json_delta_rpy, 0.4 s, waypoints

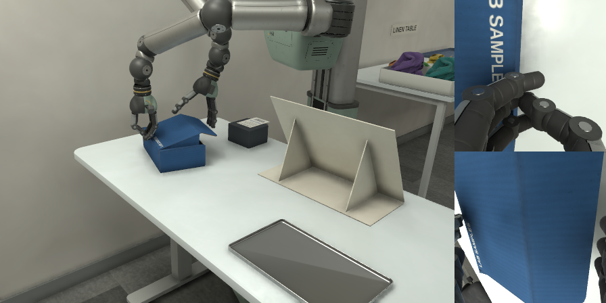R 437 -36 895, 41 3 -91, -91 -5 -41, 126, tips 0 -76 145, 23 74 147, 0 74 147, -23 74 147. L 620 -29 845, 0 0 -100, 100 6 0, 0, tips 0 -2 141, 23 4 143, 0 -11 149, -23 2 143. Base. Camera 822 1363 1361, -32 -87 -38, -94 34 2

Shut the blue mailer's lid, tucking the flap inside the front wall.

{"right": {"position": {"x": 0.8, "y": -1.1, "z": -1.2}, "rotation": {"roll": -0.4, "pitch": 0.2, "yaw": 0.0}, "thumb": {"thumb_x": 0.0, "thumb_y": -1.0, "thumb_z": -2.0}, "index": {"index_x": 0.0, "index_y": 8.0, "index_z": -4.0}, "middle": {"middle_x": 0.0, "middle_y": 8.0, "middle_z": -4.0}, "ring": {"ring_x": 0.0, "ring_y": 8.0, "ring_z": -4.0}}, "left": {"position": {"x": -2.6, "y": 0.1, "z": -5.7}, "rotation": {"roll": 0.1, "pitch": 0.1, "yaw": -0.1}, "thumb": {"thumb_x": 0.0, "thumb_y": -9.4, "thumb_z": -5.3}, "index": {"index_x": 0.0, "index_y": 1.8, "index_z": -1.2}, "middle": {"middle_x": 0.0, "middle_y": 16.5, "middle_z": -7.5}, "ring": {"ring_x": 0.0, "ring_y": 1.8, "ring_z": -1.2}}, "base": {"forward": 0.0, "left": -0.1, "turn_left": 0.0}}
